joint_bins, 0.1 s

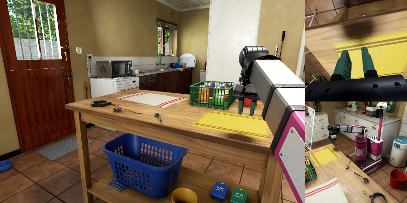R joints -22 111 68 135 0 -108 22, 591 268 1001, 5 2 -100, -1 100 2, 24. Camera -114 213 1186, 82 52 -23, 53 -85 -1

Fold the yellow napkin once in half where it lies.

131 127 128 128 128 129 125 66
